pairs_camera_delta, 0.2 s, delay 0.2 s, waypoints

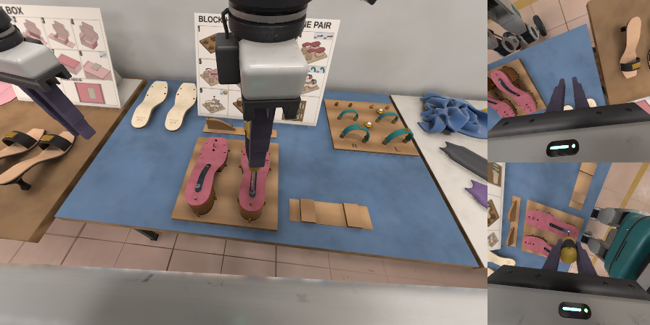R 19 -21 299, 0 58 81, 6 81 -58, 33. L -343 -68 398, 0 57 82, -95 -25 17, 19. Head 3 55. Camera 467, 0 -58 -82

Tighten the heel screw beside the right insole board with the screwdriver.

R: position x=+1 y=+1 z=-3 rotation rx=+0.5 ry=-0.9 rz=-1.2 grip=-32 | L: position x=+1 y=+0 z=+0
